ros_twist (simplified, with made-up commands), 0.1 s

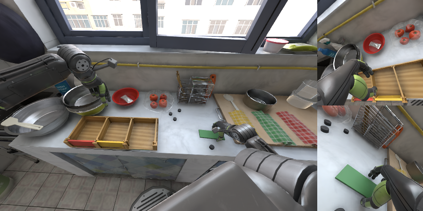R 252 -504 22, 0 -2 -100, 85 -53 1, 65, tips 15 7 125, 24 87 125, 6 87 125, -10 40 67, -21 39 59. L 538 35 266, -30 2 -95, -95 10 30, 34, tips 15 -22 124, 24 -71 125, 6 -71 125, -10 -40 66, -22 -39 60. Base. Head -25 45. Camera 95 -36 613, 64 -30 -71, -42 -91 0

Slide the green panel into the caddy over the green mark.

right_twist: {linear: {x: -0.004, y: 0.007, z: -0.013}, angular: {x: 0.00, y: 0.00, z: 0.00}}
right_gripper: {position: 0.065}
right_thumb: {thumb_x: 0.000, thumb_y: 0.000, thumb_z: 0.000}
right_index: {index_x: 0.000, index_y: 0.000, index_z: 0.000}
right_middle: {middle_x: 0.000, middle_y: 0.000, middle_z: 0.000}
right_ring: {ring_x: 0.000, ring_y: 0.000, ring_z: 0.000}
right_little: {little_x: 0.000, little_y: 0.000, little_z: 0.000}
left_twist: {linear: {x: 0.001, y: 0.005, z: 0.016}, angular: {x: 0.07, y: 0.05, z: 0.17}}
left_gripper: {position: 0.034}
left_thumb: {thumb_x: 0.000, thumb_y: 0.000, thumb_z: 0.000}
left_index: {index_x: 0.000, index_y: 0.000, index_z: 0.000}
left_middle: {middle_x: 0.000, middle_y: 0.000, middle_z: 0.000}
left_ring: {ring_x: 0.000, ring_y: 0.000, ring_z: 0.000}
left_little: {little_x: 0.000, little_y: 0.000, little_z: 0.000}
cmd_vel: {linear: {x: 0.000, y: 0.000}, angular: {z: 0.00}}
head: {pan: 0.00, tilt: 0.00}
